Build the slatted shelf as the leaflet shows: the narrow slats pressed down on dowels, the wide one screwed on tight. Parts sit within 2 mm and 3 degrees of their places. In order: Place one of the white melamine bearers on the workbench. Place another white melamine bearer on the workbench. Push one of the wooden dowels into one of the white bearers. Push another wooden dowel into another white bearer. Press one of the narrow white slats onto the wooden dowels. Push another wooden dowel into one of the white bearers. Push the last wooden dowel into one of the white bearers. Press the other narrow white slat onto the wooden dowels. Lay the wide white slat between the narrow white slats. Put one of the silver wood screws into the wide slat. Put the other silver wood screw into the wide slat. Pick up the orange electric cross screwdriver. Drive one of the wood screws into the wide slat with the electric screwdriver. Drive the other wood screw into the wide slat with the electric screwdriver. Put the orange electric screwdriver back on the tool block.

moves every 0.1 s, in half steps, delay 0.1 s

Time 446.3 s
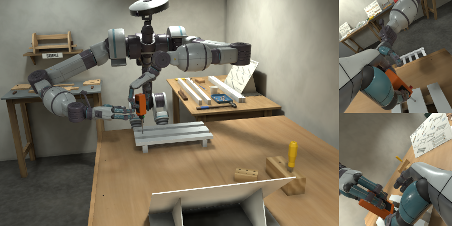C518 R443622642583512554555500416076t521510653i530606655m506606655e308599717 L459616651501600503594498534032t537469652i528412655m506421652e593562689

Lt496462487
hold
hold
hold
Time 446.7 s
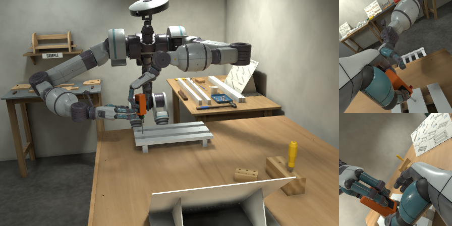C518 R445622644583512554555500416076t521510653i530606655m506606655e309601718 L459616651501600503594498534032t538469652i528412655m506421652e593563689

R509502505e504510502
R518502509
R524504515e508524506
R527506517e510532510
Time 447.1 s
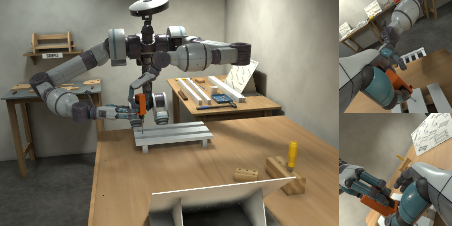C518 R447622645583512555555500416076t521510653i530606655m506606655e310602718 L459616651501600503594498534031t538469652i528412655m506422652e593563689

R529506518e512536511
R529502518e511532508
R526504519e510528507
R525506518
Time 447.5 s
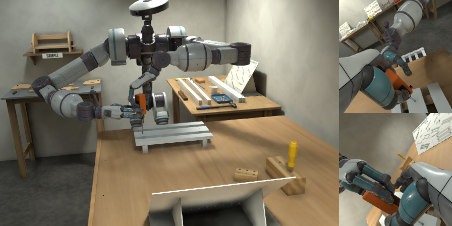C518 R452623649583512554555500416076t521510653i530606655m506606655e312609720 L459616651501600503594498534031t538469652i528412655m506422652e593563689

R522506514
R519504508
R510504503
hold
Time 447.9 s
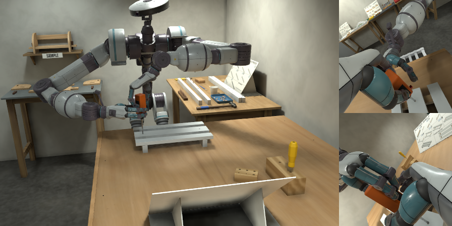C518 R457624652583512554555500416076t521510653i530606655m506606655e313612720 L459616651501600503594498534031t539469652i528412655m506422652e593563689

hold
hold
R500498500t500505500i500497500m500496500
R500496500t500506500i500496500m500495500
